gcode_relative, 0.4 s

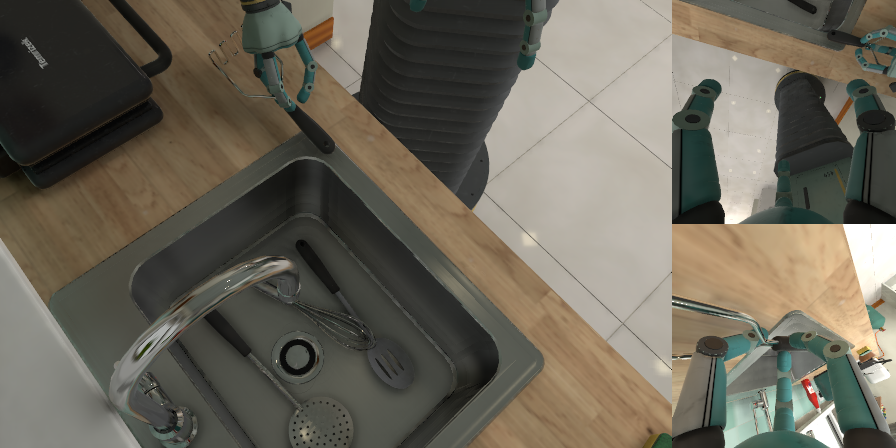R 397 -303 230, 44 34 -83, 44 73 53, 25, tips 0 -29 146, 13 8 147, -15 9 147. L 448 -64 500, 0 0 -100, 0 -100 0, 142, tips 0 82 147, 71 -41 147, -71 -41 147. Camera 979 -235 974, -44 3 -90, -8 99 7

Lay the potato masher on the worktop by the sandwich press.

T1 G91 G1 X-55.4 Y-43.2 Z-7.4 A0.3 B-0.9 C-0.2 S24.3
T2 G91 G1 X-0.3 Y0.3 Z0.1
